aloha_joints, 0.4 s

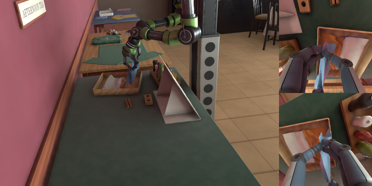R joints -21 -30 118 -26 -59 -136, 319 -173 164, -3 1 -100, -96 27 3, 0, tips 0 -14 144, 12 -2 144, -12 -3 145. L joints -41 -12 106 -21 -61 -144, 368 11 165, -3 0 -100, 98 -18 -3, 0, tips 0 -1 143, 12 -16 144, -12 -11 147. Torso joints 840. Base. Camera 450 1635 743, -7 -90 -42, -99 11 -7
[-0.720, -0.218, 1.847, -0.366, -1.064, -2.519, 0.00, 0.000, -0.001, 0.143, 0.012, -0.016, 0.144, -0.012, -0.011, 0.147, -0.358, -0.515, 2.057, -0.447, -1.022, -2.376, 0.00, 0.000, -0.014, 0.144, 0.012, -0.002, 0.144, -0.012, -0.003, 0.145, 0.840, 0.000, 0.000, 0.000]

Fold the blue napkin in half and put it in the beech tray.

[-0.686, -0.176, 1.840, -0.351, -1.078, -2.568, 0.00, 0.000, -0.014, 0.135, 0.012, -0.013, 0.143, -0.012, 0.006, 0.139, -0.309, -0.468, 2.065, -0.410, -1.044, -2.451, 0.00, 0.000, 0.000, 0.138, 0.012, -0.011, 0.140, -0.012, -0.014, 0.139, 0.840, 0.000, 0.000, 0.000]
